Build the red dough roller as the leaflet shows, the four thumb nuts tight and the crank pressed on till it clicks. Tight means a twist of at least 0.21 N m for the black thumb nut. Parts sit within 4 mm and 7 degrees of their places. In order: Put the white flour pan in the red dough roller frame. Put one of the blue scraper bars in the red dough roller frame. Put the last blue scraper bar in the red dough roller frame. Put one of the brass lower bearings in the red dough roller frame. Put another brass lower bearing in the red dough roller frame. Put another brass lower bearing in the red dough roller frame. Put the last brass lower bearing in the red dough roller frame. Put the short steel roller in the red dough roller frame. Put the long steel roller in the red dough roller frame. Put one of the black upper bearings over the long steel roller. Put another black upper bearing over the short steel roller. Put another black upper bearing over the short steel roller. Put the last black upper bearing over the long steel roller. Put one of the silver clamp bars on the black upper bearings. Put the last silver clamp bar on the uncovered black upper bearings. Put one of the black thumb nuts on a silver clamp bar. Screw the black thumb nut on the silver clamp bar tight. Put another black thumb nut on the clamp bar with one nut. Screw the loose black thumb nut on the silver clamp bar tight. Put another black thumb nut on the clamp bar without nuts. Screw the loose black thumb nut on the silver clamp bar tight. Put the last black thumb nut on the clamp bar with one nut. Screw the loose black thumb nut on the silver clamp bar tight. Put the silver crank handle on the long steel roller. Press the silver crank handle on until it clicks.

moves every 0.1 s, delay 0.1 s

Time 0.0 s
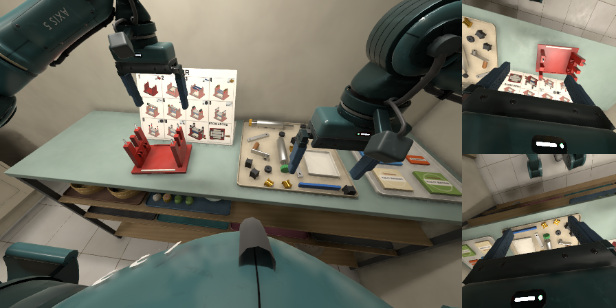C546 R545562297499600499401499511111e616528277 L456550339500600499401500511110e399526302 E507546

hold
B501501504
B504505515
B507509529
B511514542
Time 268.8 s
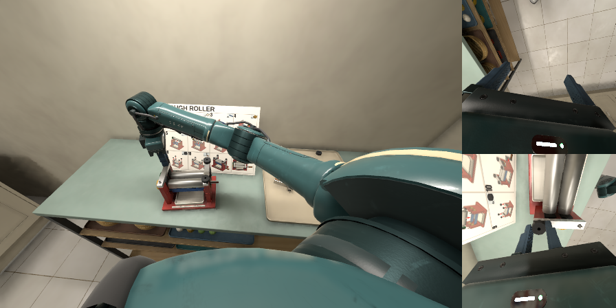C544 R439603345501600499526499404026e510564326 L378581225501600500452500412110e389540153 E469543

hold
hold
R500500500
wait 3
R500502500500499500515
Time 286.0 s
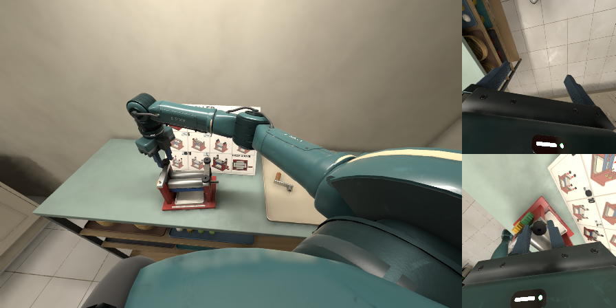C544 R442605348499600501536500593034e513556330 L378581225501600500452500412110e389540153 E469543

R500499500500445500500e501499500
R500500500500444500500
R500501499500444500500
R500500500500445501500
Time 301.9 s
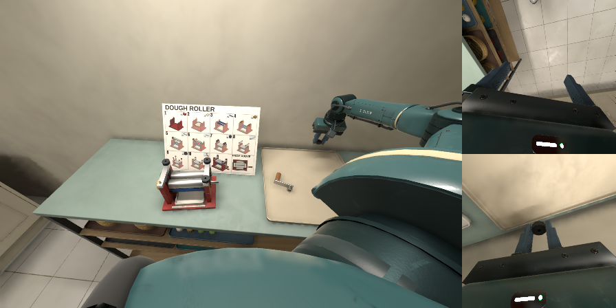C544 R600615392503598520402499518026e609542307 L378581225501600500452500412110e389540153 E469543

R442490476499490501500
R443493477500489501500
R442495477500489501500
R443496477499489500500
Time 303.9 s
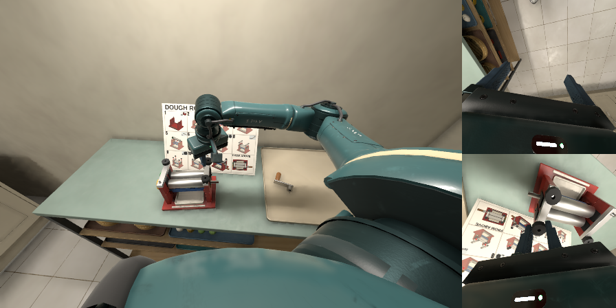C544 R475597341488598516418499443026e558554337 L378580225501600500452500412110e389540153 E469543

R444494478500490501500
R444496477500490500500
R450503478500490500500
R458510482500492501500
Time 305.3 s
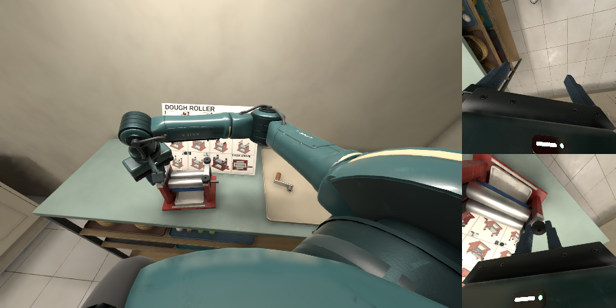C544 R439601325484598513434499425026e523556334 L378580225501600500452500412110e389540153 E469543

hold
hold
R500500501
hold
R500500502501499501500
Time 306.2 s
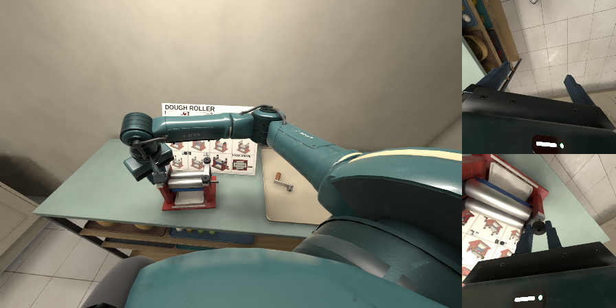C544 R439601326483597514434500425026e523556334 L378580225501600500452500412110e389540153 E469543

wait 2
R500501500
R500503499500501501500
R500504499
R500504500500500500500
R500506501
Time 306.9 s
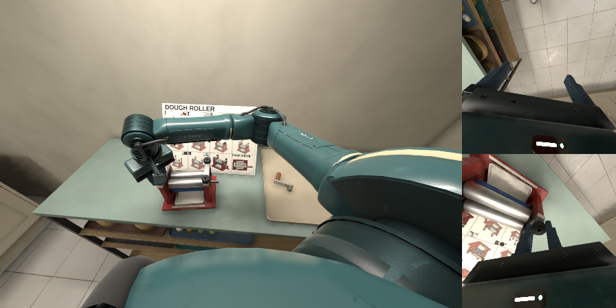C544 R439602326482597514433499425026e524556334 L378581225501600500452500412110e389540153 E469543

R500507501
R500500501
hold
hold
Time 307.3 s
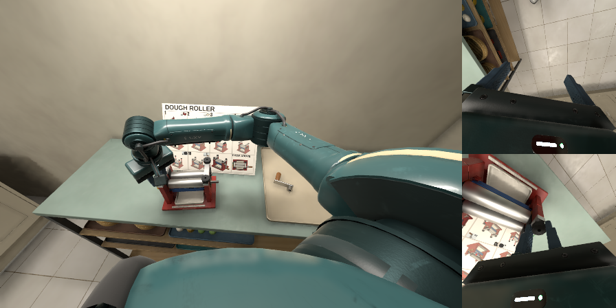C544 R439603325483598514434499425026e524557334 L378581225501600500452500412110e389540153 E469543

hold
hold
hold
hold
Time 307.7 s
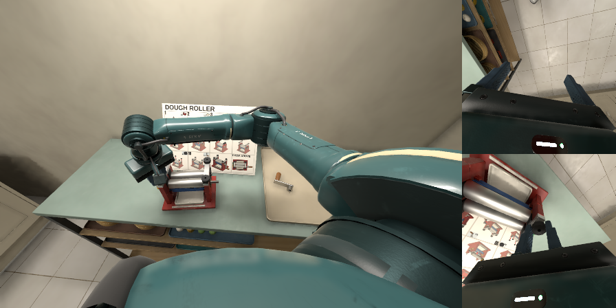C544 R439603326483597514434499425026e523556334 L378580225501600500452500412110e389540153 E469543

R500499502501500501500
R499499502502500501500
R500501502
R500504502
R500506503
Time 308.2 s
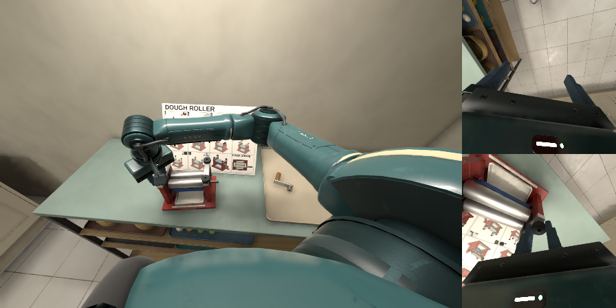C544 R439602326482597515434500425026e523556334 L378580225501600500452500412110e389540153 E469543

R500506503
hold
hold
R500501502
hold
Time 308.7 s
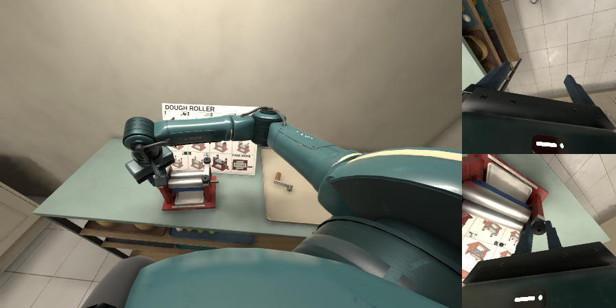C544 R439603326482597515434499425026e524557334 L378581225501600500452500412110e389540153 E469543

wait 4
R500500500500500500500
hold
hold
hold
R500500500500500500515
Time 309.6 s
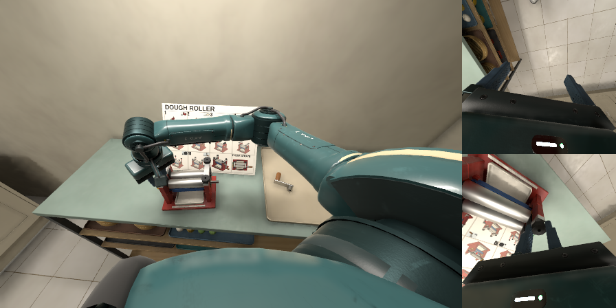C544 R439603326482597515434500425026e524557334 L378580225501600500452500412110e389540153 E469543

R500500500500500500510
hold
hold
R500500501499500499500
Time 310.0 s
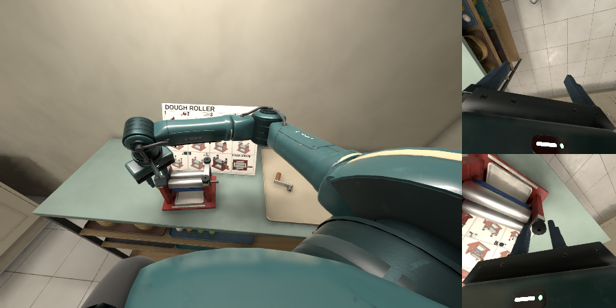C544 R439603326482597515434500425036e524557334 L378580225501600500452500412110e389540153 E469543

R500500502496500496500
R500500502493500492500
R500499502491500490500
R501499501491500490500
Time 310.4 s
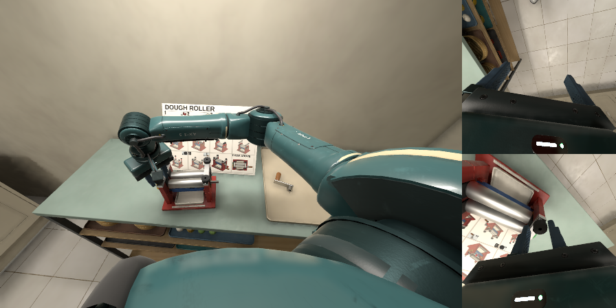C544 R439604326488599510434500425036e521556333 L378580225501600500452500412110e389540153 E469543

R501499500493500493500
R501500500496500495500
hold
hold
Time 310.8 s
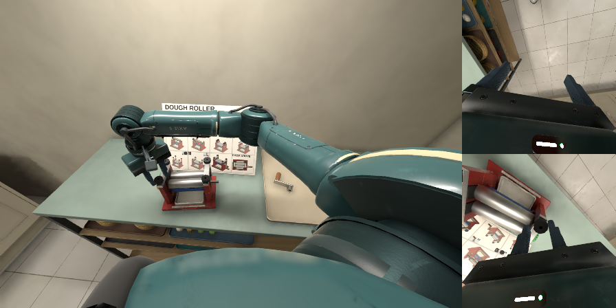C544 R439603327500600499434499425036e516554332 L378580225501600500452500412110e389540153 E469543

R500500500500500500464
hold
hold
hold
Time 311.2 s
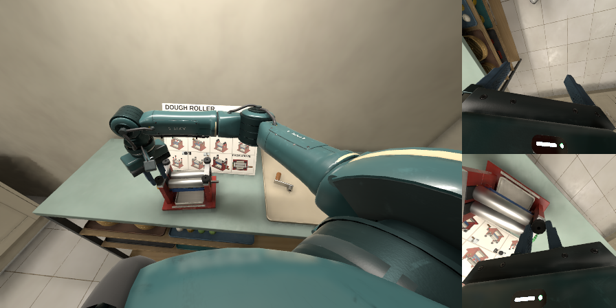C544 R439603326500600498434499425028e516554331 L378581225501600500452500412110e389540153 E469543

hold
hold
R502500503501524500500
R502500503501547500500
R502501503500555500500
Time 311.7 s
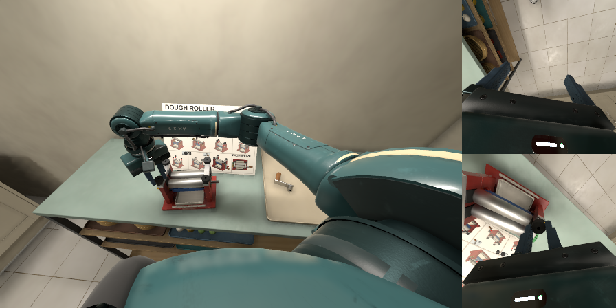C544 R439603326500600498431499428026e516555331 L378581225501600500452500412110e389540153 E469543

R502501503500556500500
R502500502500556500500e500509498
R501500502500557500500
R501500502500556500500
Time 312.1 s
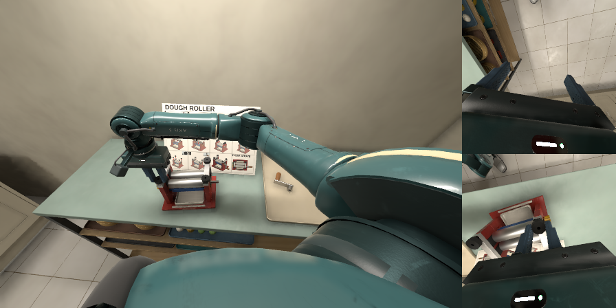C544 R440603328499600499401499512026e516557331 L378581225501600500452500412110e389540153 E469543

R500500502500556500500
R500500502500557500500
R499500503500557500500
R499500503500556500500e500502499
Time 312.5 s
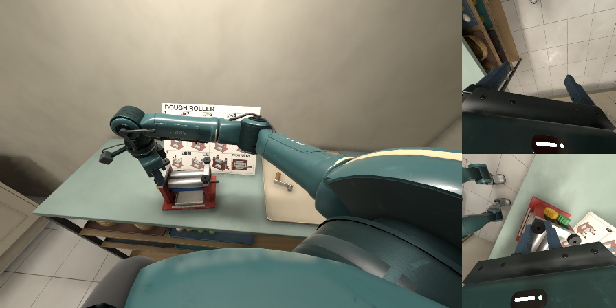C544 R442603328499600500442499581026e515560330 L378580225501600500452500412110e389540153 E469543

R499500504500557501500
R499500504501557501500e500501500
R499500505501557500500e499496501
R499500505501556500500e500497501
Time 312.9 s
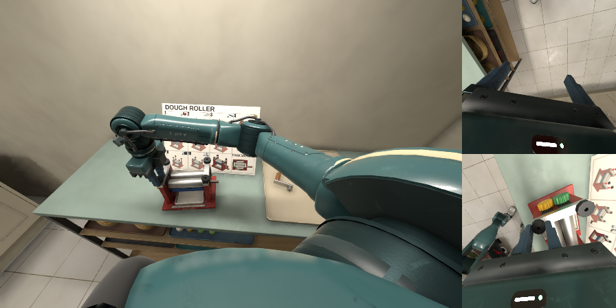C544 R443604327499600501512499599026e515562329 L378580225501600500452500412110e389540153 E469543

R499500506501557501500
R499500506501557501500e501498501
R499500507501557500500e500497501
R499500507501557500500
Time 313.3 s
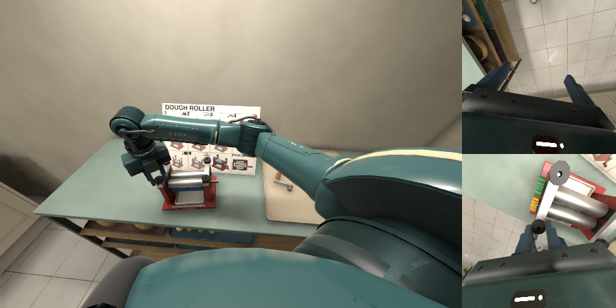C544 R443603325500600501581500558026e515561330 L378580225501600500452500412110e389540153 E469543

R500500507501557500500e501501500
R501500507502557500500e502496502
R501500507502557500500
R502500507501557499500
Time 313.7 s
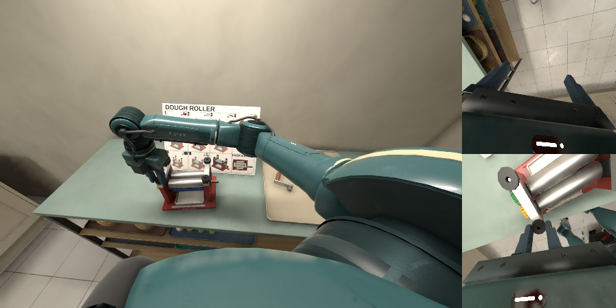C544 R442604323501600500595499468026e515562329 L378581225501600500452500412110e389540153 E469543

R502500507501553499500
R503500507501534499500
hold
R503500506501503499500
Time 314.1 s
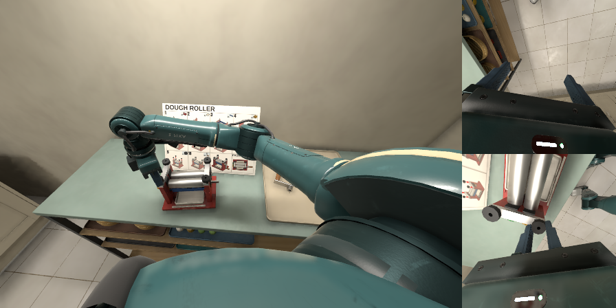C544 R440604323500600499553499415026e515564328 L378581225501600500452500412110e389540153 E469543

hold
R503500506501501499515
R503500506501500499508
R502500504501495499500
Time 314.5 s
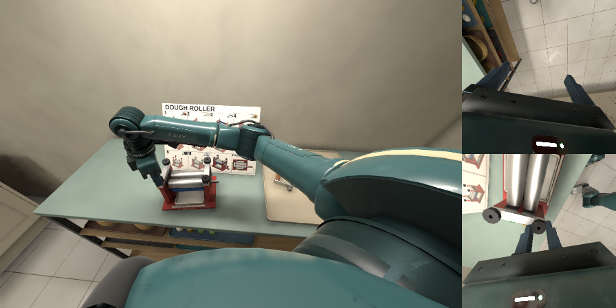C544 R440604324501600500551499414029e515564328 L378581225501600500452500412110e389540153 E469543

R500500499500476500500
R499500499500456500500
R500500500500446500500
R500499500500445500500
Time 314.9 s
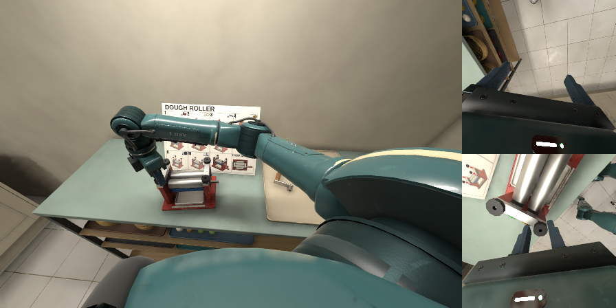C544 R441604324501600500578499437034e515562329 L378581225501600500452500412110e389540153 E469543

R500500500501445500500
R500500500501445500500
R500500500500445500500
R500500500500445499500
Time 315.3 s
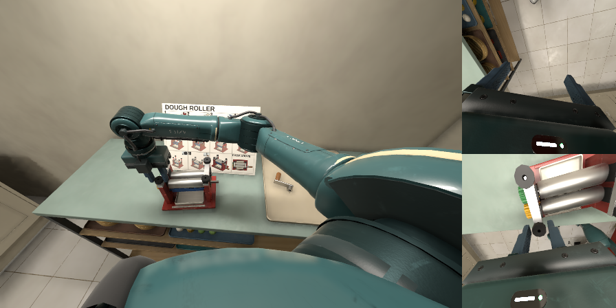C544 R443604325500600502599499515034e516558330 L378580225501600500452500412110e389540153 E469543

R500500500500445500500
R500500500500445500500
R500500501500444500500
R500500500500444500500
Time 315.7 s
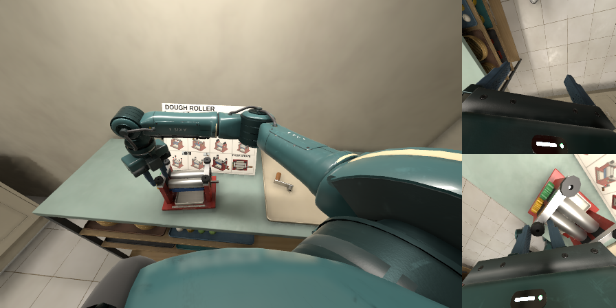C544 R443604327499600502563499577034e516555331 L378580225501600500452500412110e389540153 E469543

R501500500500445499500
R501500501500445499500
R500500501500445500500
R500500501500445500500
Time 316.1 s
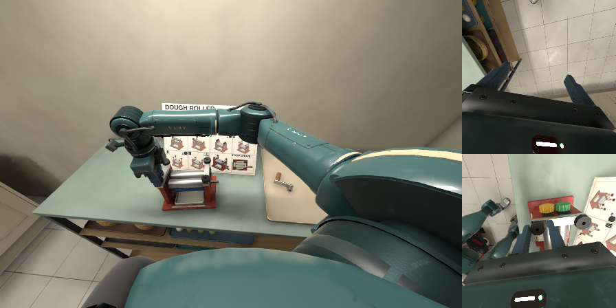C544 R442604328499600501474499597035e516552332 L378580225501600500452500412110e389540153 E469543

R500500501500445500500
R500500500500445500500
R500500500500445500500
R500499500500449500466
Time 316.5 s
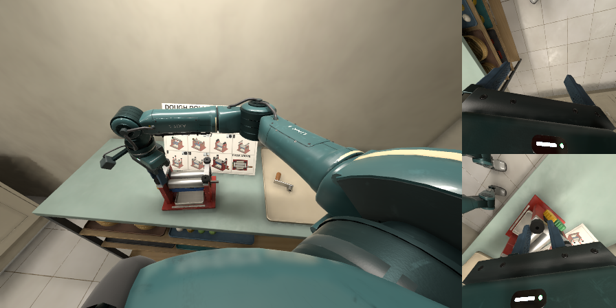C544 R441604328499600500416499555034e516550332 L378580225501600500452500412110e389540153 E469543

R500499500500469500500
R500500500500494500500
R500500500500522500500e500506499
R500500500500544500500
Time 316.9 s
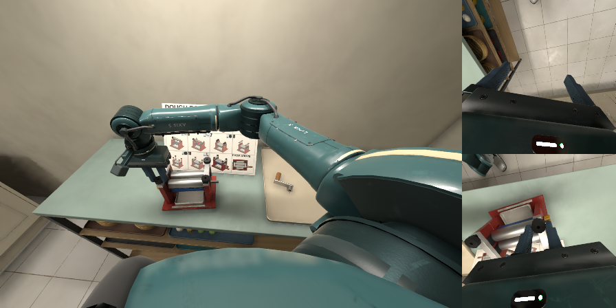C544 R440603328499600499400499500028e516549332 L378580225501600500452500412110e389540153 E469543

R500500500500554500500
R499500500500556500500
R498500501500556500500
R497500501500556501500
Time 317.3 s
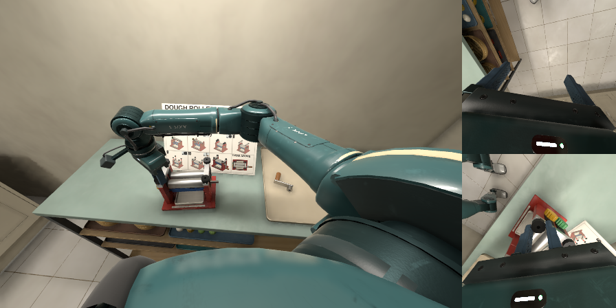C544 R441604328499600500427499568027e516552332 L378580225501600500452500412110e389540153 E469543

R497500502501556501500
R497500503501556501500
R496501504501556501500
R496501504501556501500
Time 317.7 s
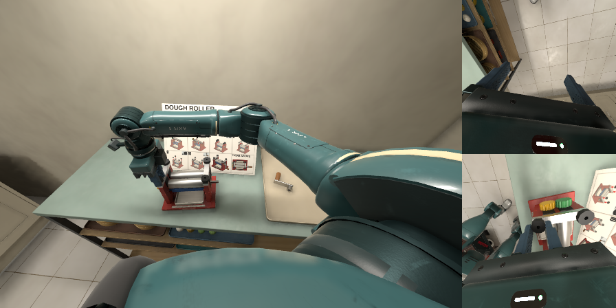C544 R443604327500600500501500600027e516554332 L378580225500600500452500412110e388540153 E469543

R496501505501557501500
R496501506502557501500
R497501506502556501500e500508498
R499501506502556501500e501510498
